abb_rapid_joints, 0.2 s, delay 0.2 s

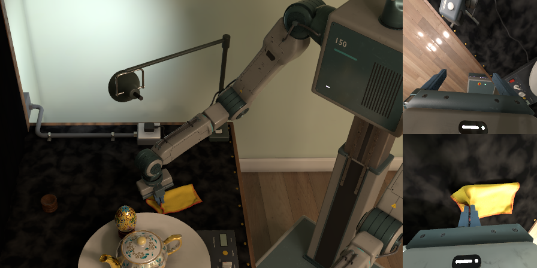R joints 10 23 71 26 -93 -75, 468 -441 34, -18 7 -98, -91 37 19, 3. L joints 43 0 59 0 -102 0, 725 239 236, 0 0 -100, 0 -100 0, 110. Torso joints 937. Camera 1374 432 1543, -57 -45 -69, -66 75 6
T_ROB_R: MoveAbsJ [9.5,23.3,71.0,26.0,-92.7,-75.5], vmax, fine, tool0;
T_ROB_R: g_MoveTo 2.6;
T_ROB_L: MoveAbsJ [43.1,0.0,59.0,-0.1,-102.0,0.1], vmax, fine, tool0;
T_ROB_L: g_MoveTo 110.0;
Set_torso [937.0];

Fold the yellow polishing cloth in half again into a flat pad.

T_ROB_R: MoveAbsJ [10.9,22.2,66.1,24.8,-89.6,-77.1], vmax, fine, tool0;
T_ROB_R: g_MoveTo 4.7;
T_ROB_L: MoveAbsJ [43.1,0.0,58.9,-0.1,-102.0,0.1], vmax, fine, tool0;
